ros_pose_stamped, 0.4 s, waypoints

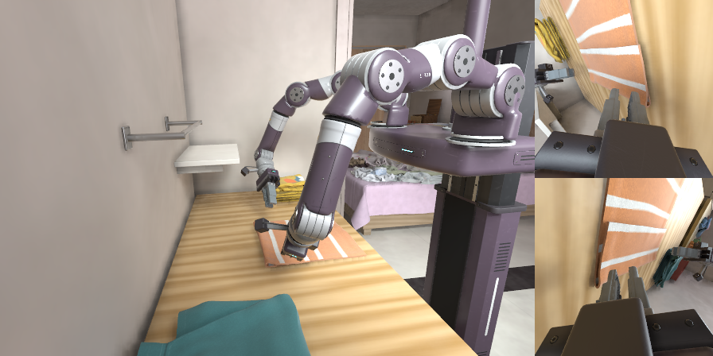R 479 -202 855, 1 78 -63, -43 57 70, 16. L 480 114 855, 1 -77 -64, 43 58 -69, 16. Base. Camera 627 756 1212, -14 -96 -26, -99 15 -3
right_pose: {position: {x: 0.4790, y: -0.2018, z: 0.8551}, orientation: {x: -0.195, y: 0.881, z: 0.419, w: 0.098}}
right_gripper: {position: 0.0159}
left_pose: {position: {x: 0.4803, y: 0.1136, z: 0.8548}, orientation: {x: 0.195, y: 0.884, z: -0.414, w: 0.099}}
left_gripper: {position: 0.0158}
base: {forward: 0.0000, left: 0.0000, turn_left: 0.000}

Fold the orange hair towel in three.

right_pose: {position: {x: 0.4701, y: -0.2034, z: 0.8626}, orientation: {x: -0.196, y: 0.881, z: 0.420, w: 0.096}}
left_pose: {position: {x: 0.4706, y: 0.1140, z: 0.8616}, orientation: {x: 0.195, y: 0.883, z: -0.415, w: 0.097}}
base: {forward: 0.0001, left: 0.0002, turn_left: 0.000}
